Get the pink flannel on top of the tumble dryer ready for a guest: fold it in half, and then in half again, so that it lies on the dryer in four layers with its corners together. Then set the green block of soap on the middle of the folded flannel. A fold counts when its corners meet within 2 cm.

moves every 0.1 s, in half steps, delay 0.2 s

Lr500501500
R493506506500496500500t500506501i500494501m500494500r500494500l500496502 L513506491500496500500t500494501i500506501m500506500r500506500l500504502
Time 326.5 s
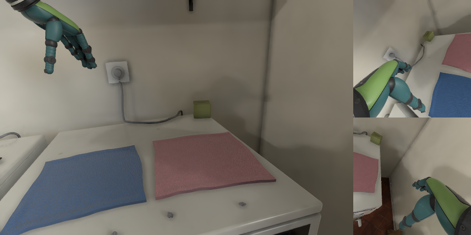C519 R571507311501600499541500591096t515488623i521606624m504606625r487607622l472604602e580496215 L439505370500600500459500409096t515512623i521394624m504394625r487393622l472396602e356493319

R482516516502488501500t500511501i500489501m500488500r500488500l500491504 L534518476500492500500t500489501i500511501m500512500r500512500l500509504
R470530526504482500500t500511501i500488501m500488500r500488500 L556530462502486501500t500488501i500512501m500512500r500512500
R462538533504476500500t500512500i500488500m500488500r500488500 L570538451502482501500t500487500i500512500m500512500r500512500
R460542534504474500500t500512500i500489500m500488500r500488500l501495503 L574542447503482499500t500488500i500511500m500512500r500512500l501505503
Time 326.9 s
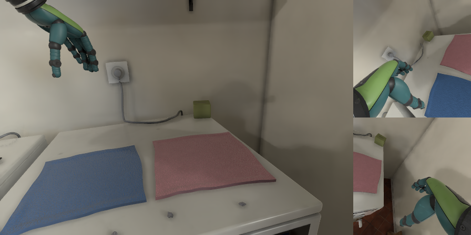C519 R568510314500600500536499593085t515497624i521596626m504597625r487597622l472598605e579497216 L444508366500600500463501407085t515503624i521404626m504403625r487403622l472402605e359495321

R460544534504476500500t500512500i500490500m500488500r500488500l501490503 L573546448501482498500t500488500i500510500m500512500r500512500l501510503
R462546533504476500500t500512500i500489500m500488500r500489500l500488502 L570546451500482500500t500488500i500511500m500512500r500512500l501515502
R466544530504478500500t500511500i500495500m500498500r500495500l500490501 L566546454502484501500t500489500i500511500m500512500r500512500l500515501
R467544528504480500500t500499500i500499500m500499500l500498500 L563546457502486501500t500491500i500512500m500511500r500511500l500512500
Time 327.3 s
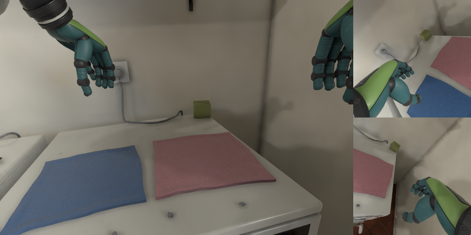C519 R559519321500600503518497598056t515511624i521582626m504582625r488582622l473588609e576502219 L460517355501600502477502403056t515488624i521418626m504418625r488418622l473412609e374505325

R467546527504482500500t500501500i500498500m500498500r500498500l500496500 L557546459500488500500t500492500i500506500m500505500r500505500l500505500
R470546526503484499500t501512498i500491499m500494499 L556548462500488500500t500498500i500504500m500504500r500503500l500505500
R474546523503486499500t500502500i500498500m500498500l500498500 L550548464500488500500m500501500
R474546521503488499500t500508499i500496500m500497500l500499500 L547550467500490500500t500495499i500505499m500503499
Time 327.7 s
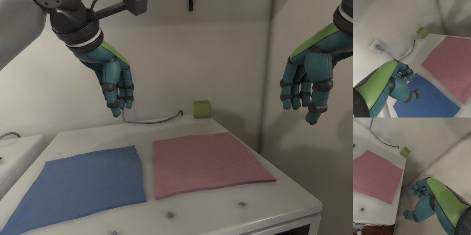C519 R552529327500600506503494600046t515516624i521577626m504578625r488578622l472581609e573507222 L473527346500600503487503401033t515477625i521430626m504429625r488429622l473426609e390514326

R477546520502488501500t499494500i500503500m500501500 L543548470501492498500t500498500i500501500m500501500e541524488
R478548518502490501500t500496500 L540550472501494498500t500495499i500502499m500502499
R481548517503492499500m500501500 L536550475500494500500t500501500i500498500m500499500
R482550514503494499500 L533550478500494500500
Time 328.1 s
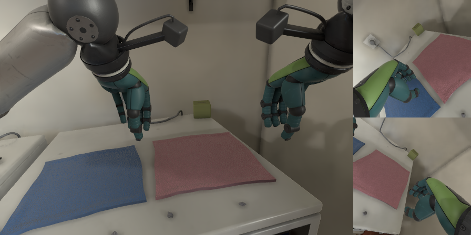C519 R547539332499600507493493600039t515521624i521574625m504576625r488577622l472579609e569512224 L483538339500600503494503400027t515475624i521433625m504432625r488430622l473429609e401521323

R485550513502494501500 L529550481500496500500
R488544512502496501500 L524546483500498500500
R491536509 L518538486500498500500
R494522504500498500500 L510524494
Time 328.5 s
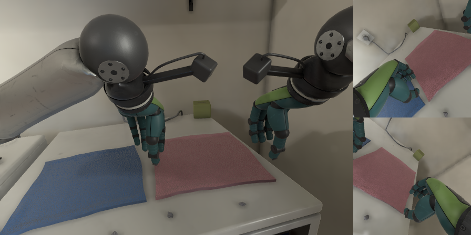C519 R543550335499600508488492599043t515518624i521576625m504576625r488577622l472579609e565516226 L490549334500600503498503400029t515475624i521431625m504431625r488430622l473429609e408527319

R497510501 L504510497
hold
R500500500 L500500500
hold
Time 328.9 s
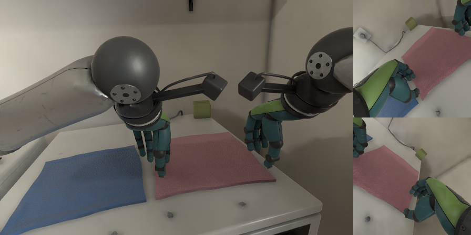C519 R542554336499600508487492599043t515518624i521576625m504576625r488577622l472579609e564518226 L492553333500600503498503400029t515475624i521431625m504431625r488430622l473429609e410529317

R502516496e503500493 L501516498
R504540491 L503540493
R504548491 L503550493500498500500
R501544494 L502542496e493508492
R501532498 L500530500
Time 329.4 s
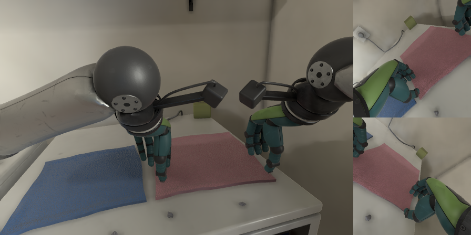C519 R543558335499600508487492599043t515518624i521576625m504576625r488577622l472579609e564519225 L492557332500600503498503400029t515475624i521431625m504431625r488430622l473429609e409530316

R500524500 L500524500
R500514500 L500516500
Lt501500500r500502500l500502500
Rt500499501 Lt501495500i500502500m500501500r500505500l500505500
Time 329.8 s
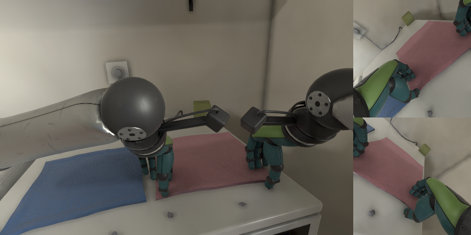C519 R543565334499600508487492599043t515518624i521576625m504576625r488577622l472579609e562521224 L493564332500600504499504400029t515475624i521431625m504431625r488430622l473429609e408532314

Lt501491499i500505499m500502500
Lt502488498i500506499
Lt501492498m500502500r500502500l500502500
Lt501498500m500502500r500503500l500502500
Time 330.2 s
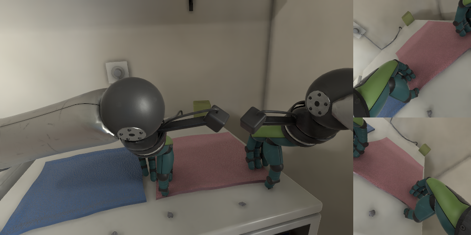C519 R543565334499600508487492599043t515518624i521576625m504576625r488577622l472579609e562521224 L493564332500600503499503400025t514472624i521433625m504432625r488435622l472433609e408532314

Rt500502500i500498500m500498500r500497500l500497500 Lt500500501m500502500l500502500
R500508500t500505500i500495500m500495500r500495500l500494500 L499504497t501495499i500505499m500503500l500502500
R500504500r500495500 L499500497t501491498i500507499m500504500r500502500l500502500
Ri500496500m500495500r500495500l500494500 L500500500r500502500l500502500
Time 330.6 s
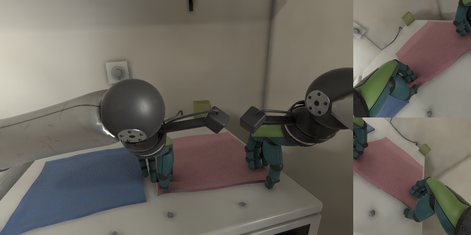C519 R543565334499600508487492599043t515518624i521576625m504576625r488576622l472578609e562521224 L493564332500600504499504400014t516465622i521436624m504434624r488438622l472435609e408532314

Rt500505500i500495500m500495500r500495500l500495500 Lt500493498i500505499m500503500r500503500l500503500
Rt500505500m500495500r500495500l500495500 Lt500494498i500505499m500503500r500503500l500503500
Rt500506500i500495500m500495500r500495500l500495500 Ll500503500
Rt500506500i500495500m500495500r500495500l500495500 Lt500494498i499506499m500503500r500502500
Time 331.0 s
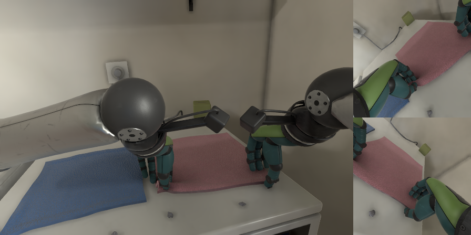C519 R543565334499600508487492599034t515520625i521569625m504569625r488569622l472570609e562521224 L493564332500600503499503400004t516458621i521441624m504438624r488440622l472438609e408532314

Rt500507499i500495500m500495500r500495500l500495500 Lt500493497m500503499r500502500l500502500
Rt500507499i500495500m500495500r500495500l500495500 Li500507498r500502500
Rt500507500i500495500m500495500r500494500l501495500 Lt501492497i500507498m500503499r500502500l500502500
Rt500505500i500495500m500495500r500494500l501495500
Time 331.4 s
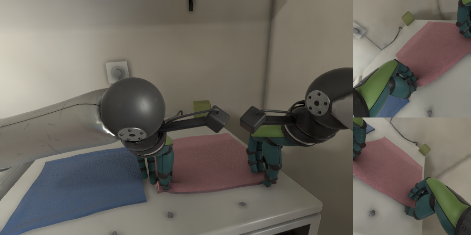C519 R543565334499600508487492599023t515525625i521563625m504563625r488563622l472564609e562521224 L493564332500600503499503400002t516459622i520442625m504441624r488443622l472441609e408532314

Rt500505500i500495500m500495500r500494500l500495500
Rt500506500i500495500m500495500r500494500l500495500 Lt500491497
Rt500506500i500494500m500495500r500494500l500495500 Lr500501500
Rt500506500i500494500m500495500r500494500l500495500 Li500507498
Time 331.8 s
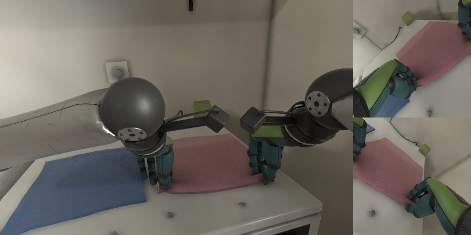C519 R543565334499600508487492599012t515530625i521558626m504558625r488556622l473558609e562521224 L493564332500600503499503400001t516459622i521442625m504443624r488445622l472443609e408532314

Rt500508499i500492499m500494500r500495499l500495500 Ll500501500
Rt500510499i500492498m500494500 Lt501491497m500503500
Rt501508498i499493498m500498499
Rt501516495i499489496m500497497 Lt500490496i499508497m500503499r500501500
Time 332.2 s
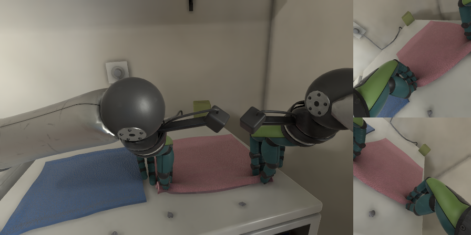C519 R542565334499600508487492599005t515533626i521555627m504552626r487549622l472552609e562521224 L493564332500600503499503400001t516458622i521442625m504443624r488446622l472443609e408532314

R503504499t503523492i498486495m500494497 L500500500i499509497l501501500
R502490501t504525491i498485494 L501490503r500501500
R499476502 L500476504
R498466504t504523492 L500466504
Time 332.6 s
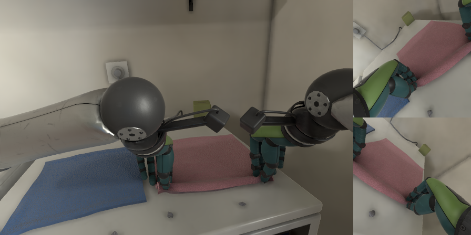C519 R542565334499600508487492599001t513536625i522551626m503551625r487547621l472549609e562521224 L493564332500600503499503400000t516458622i521442625m504443624r488446622l472444609e408532314

R497464505 L500464504
R497464505 L502466505
R496466505 L502468505
R499476502 L501478503
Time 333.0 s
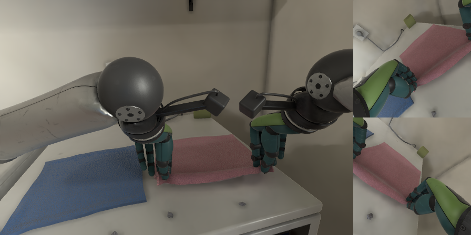C519 R542559335499600508487492599000t513536625i522551626m503550626r487547621l472549609e563519225 L493557333500600503499503400000t516458622i521442625m504444624r488447622l473445609e409530316

R500492500
hold
hold
hold
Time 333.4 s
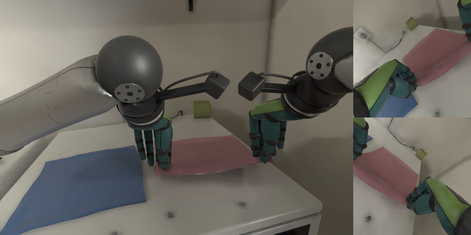C519 R542554336499600508487492599000t513536625i522551626m503550626r487547621l472549609e564518226 L493553333500600503499503400000t516458622i521442625m504444624r488447622l473445609e411529317

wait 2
R500496500 L500496500
R498474504 L501474503
R498450508 L500450504e511478519
R499442517 L498442508e510462531
R496450522 L499450511e501442545
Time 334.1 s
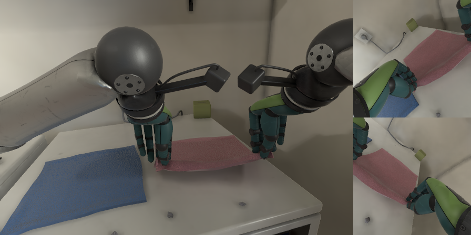C519 R542550336499600508487492599000t513536625i522551626m503550626r487547621l472549609e564517227 L493549334500600503499503400000t516458622i521442625m504444624r488447622l473445609e411529318

R497468516 L498470508e499452535
hold
hold
hold
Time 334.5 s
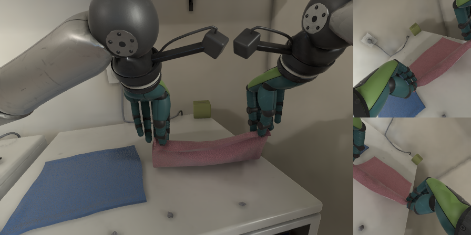C519 R541541340499600508487492599000t513536625i522551626m503550626r487547621l472549609e564512231 L493541335500600504499504400000t516458622i521442625m504444624r488447622l473445609e412519325

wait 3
R498502523 L498502523500502500500
R496506547 L497504549
R492512567498502499500 L493512570497502501500
R494520573496502498500 L495522575496502500500
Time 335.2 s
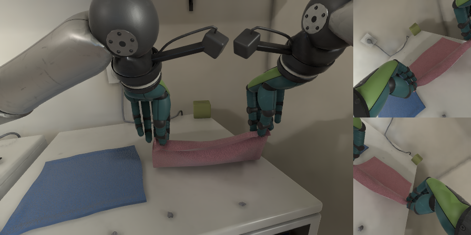C519 R541541341499600508487492599000t513536625i522551626m503550626r487547621l472549609e563512233 L493541337500600503499503400000t516458622i521442625m504444624r488447622l473445609e411518325

R494538573 L495538575
R494550568498502499500 L493552570498500499500e478498500
R495554557 L494556559
R496548547 L496550547
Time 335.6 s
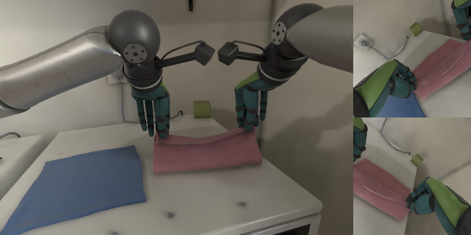C519 R540546356499600506488494599000t513536625i522551626m503550626r487547621l472549609e554508246 L492546352500600501498501400000t516458622i521442625m504444624r488447622l473445609e407517327

R498544537 L496544536
R499536530e461480535 L497536530501502498500
R499528521e473480525 L499528521
R499518511e483488516 L498520513500500500500
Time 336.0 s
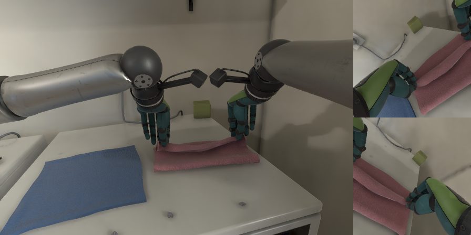C519 R539557367499600505488495599000t513536625i522551626m503550626r487547621l472549609e542506257 L490556363500600500498500400000t516458622i521442625m504444624r488447622l473445609e405517326

R500510504
hold
hold
L500500500
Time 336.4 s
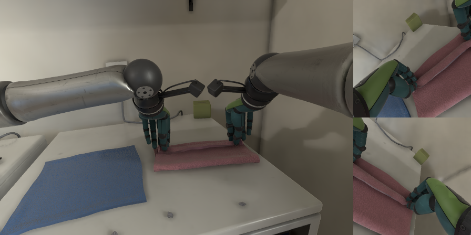C519 R539561370499600505489495599000t513536625i522551626m503550626r487547621l472549609e538503260 L490561367500600500497500400000t516458622i521442625m504444624r488447622l473445609e405518325

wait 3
Rt504521493i498489496m501495497r500501501l500501500 Lt501491497i500508497m500501499r500499500l499499500
R500498500t503508496i499501499m501505499r499510502l498509501 L500498500t500502500i500499499m500495501r499492501l499492501
R500496500t502491499i500516501m501518500r499523501l498520501e505488503 L500496500t499516502i500488500m500485501r500482501l499487501
R500494500t502482499i500523499m501523500r499525500l500522500e507486503 L502494501t499523502i500483500m500484501r500480500l500483500
R502494501t502479500i500521498m501517499r501517499e506490501 L502494501t499520502m500487501l500489500
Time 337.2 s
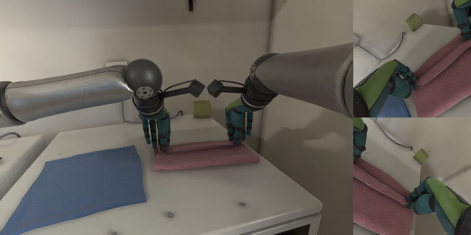C519 R539561370500600506489494599000t513536625i521551626m503551626r487548622l472550609e538503260 L490561367500600500497500400000t516458622i521442625m504443624r488446622l472444609e405518325

R500492500t501488500i500511499m500509499r501508499l501509499e504490502 L500492500m500494500l501491499
R497484505t500497500m500503500l501506499e501482507 L500484504l501494499
R497478512e493474514 L498476513t500501500
R497470516r500501500l501502500e490468517 L497468516
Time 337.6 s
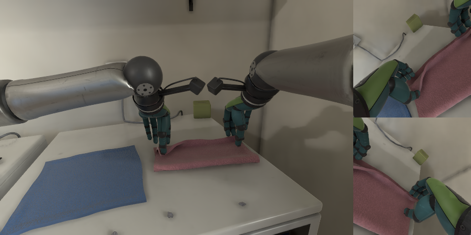C519 R539560370500600506489494599040t515519624i521574625m504573625r487574622l471573610e540501261 L490560367500600500497500400039t515480624i521426625m504426626r487425622l472427610e405518326

R499464517e490466517 L497462516
R499464511 L499466511
R503470504 L499476506500502500500
R510472494 L500484500500506500500
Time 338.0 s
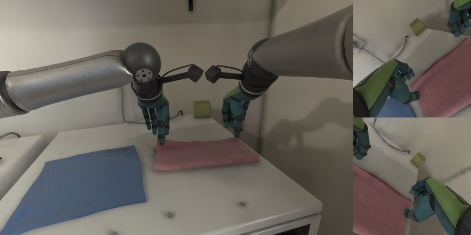C519 R538554373500600506489494599042t515518624i521576625m504575625r487576622l472578609e538494264 L490553369500600500497500400042t515482624i521425625m504425625r487425622l473422609e405515328

R517474484498498499500 L498490495501512498500
R526474473497496501500 L500492491501520498500
R533476467497494501500 L499492488503526499500
R540478462500492500500 L498492486504530497500
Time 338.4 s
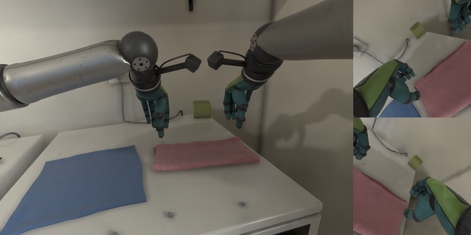C519 R540548372500600505488495599042t515518624i521576625m504575625r487576622l473578609e543492262 L490549370500600500492500400042t515482624i521425625m504425625r487425622l473422609e404513328

R543480461500492500500 L497494483502534496500
R545482457497492501500e548492463 L496494485502538496500e457486502
R544482459497492501500 L496496485504538497500e457484502
R540482462498492499500 L496496485504538497500
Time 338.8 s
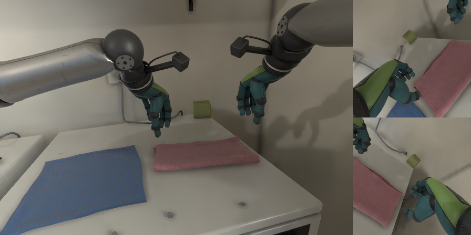C519 R549543364500600505483495598042t515518624i521576625m504575625r487576622l473578609e554492255 L489547367502600502471503404042t515482624i521425625m504425625r487425622l473422609e397512328

R536484466498492499500 L497498488502536496500
R528486473498494499500 L498500490502534496500
R523486480497494501500 L497500492502532496500
R517484484499494502500 L496500494502530496500
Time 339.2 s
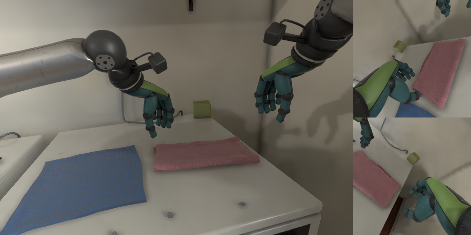C519 R557539356500600503477497597042t515518624i521576625m504575625r487576622l473578609e562491247 L489546364505600503445506417042t515482624i521425625m504425625r487425622l473422609e388509328

R516486485500494500500 L496500494502528496500
R516488485498496499500 L496502494501528498500
R515488487498496499500 L498504495501530498500
R514488489498494499500 L497506496504530497500
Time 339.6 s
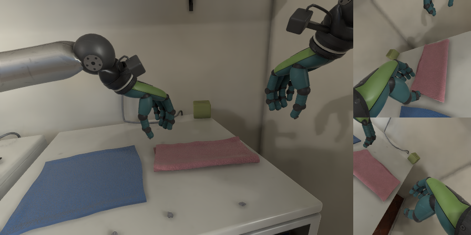C519 R561536352499600503474497596042t515518624i521576625m504575625r487576622l473578609e565490244 L488546362507600504429508430042t515482624i521425625m504425625r487425622l473422609e383507328

R514488489 L497506496504528497500
R512490488500496500500 L497508496501528498500
R511490490499494502500 L497508496501530498500
R511492492497494501500 L497508496502530496500
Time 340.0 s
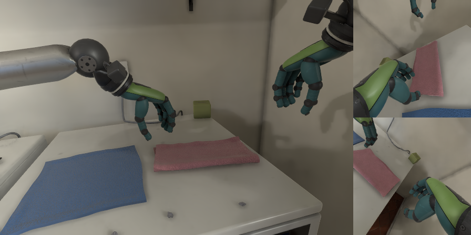C519 R564534349500600501470499595042t515518624i521576625m504575625r487576622l473578609e567489243 L488547361509599504416510447042t515482624i521425625m504425625r487425622l473422609e379505327

R507492494498496499500 L497508496502530496500
R505492494500496500500 L497510496502528496500
R504492495500496500500 L499512497504528497500e501494503
R504494497498496499500 L498512499503524499500
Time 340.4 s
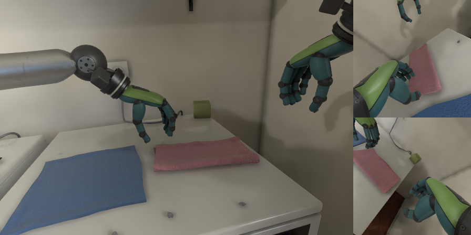C519 R567531347500600500466500594042t515518624i521576625m504575625r487576622l473578609e567488242 L487549360512599503405512470042t515482624i521425625m504425625r487425622l473422609e378504327

R500496500 L498508499500518500500
R500498500500498500500 L500504500500510500500
L500502500500504500500
hold
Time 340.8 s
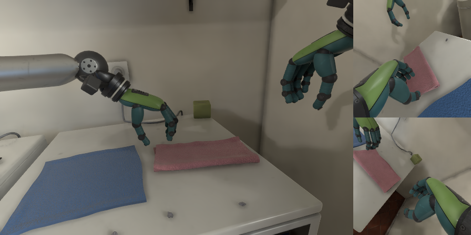C519 R567530346500600500464500593042t515518624i521576625m504575625r487576622l473578609e567487242 L487552360514599502402514487042t515482624i521425625m504425625r487425622l473422609e378503328

hold
L498526504500504500500
L497550507500508500500
L497552505500506500500
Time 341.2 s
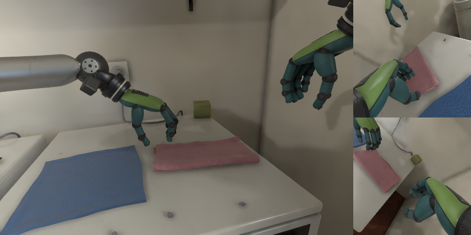C519 R567530346500600500463500593042t515518624i521576625m504575625r487576622l473578609e567487242 L487552360514599502402514489042t515482624i521425625m504425625r487425622l473422609e378504328

L499538502
L498528499
L500520500
L502512501
